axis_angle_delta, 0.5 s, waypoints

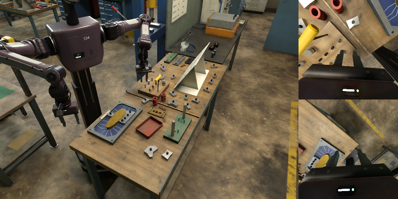R 476 -241 1082, 0 1 -100, -36 -93 -1, 59. L 261 355 994, 1 -1 -100, -39 -92 0, 28. Base. Camera 1315 -317 1826, -64 43 -63, 57 82 -2

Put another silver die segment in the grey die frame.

right position: 0.0 0.0 0.0
left position: -7.8 17.5 -0.6; rotation: 0.01 0.02 1.00 16.1; gripper: 3.4
base: 0.0 0.0 0.0
